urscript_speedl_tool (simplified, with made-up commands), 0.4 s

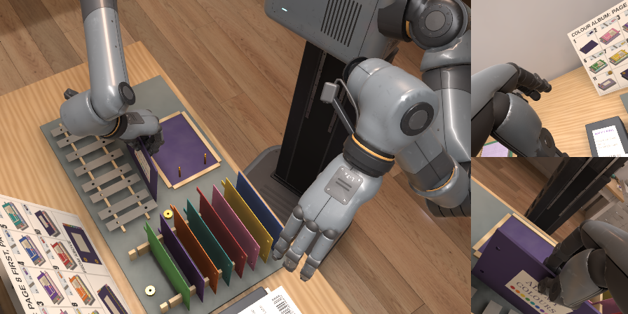R -146 969 677, 0 100 0, 83 0 56, 0, tips 17 39 123, 24 54 125, 6 53 124, -13 51 121. L 149 676 337, 0 100 0, 63 0 78, 96, tips 17 13 122, 29 -106 123, 6 -107 125, -18 -107 121. Camera 1091, 5 83 56, 100 -6 0

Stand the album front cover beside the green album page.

right: speedl(in_tool([0.000, 0.002, -0.019, 0.00, 0.00, 0.00]), a=5)
right: rq_move(255)
right: set_thumb([0.000, 0.000, 0.000])
right: set_index([0.000, 0.000, 0.000])
right: set_middle([0.000, 0.000, 0.000])
right: set_ring([0.000, 0.000, 0.000])
left: speedl(in_tool([0.000, 0.000, 0.000, 0.00, 0.00, 0.00]), a=5)
left: rq_move(0)
left: set_thumb([0.000, 0.000, 0.000])
left: set_index([0.000, 0.000, 0.000])
left: set_middle([0.000, 0.000, 0.000])
left: set_ring([0.000, 0.000, 0.000])
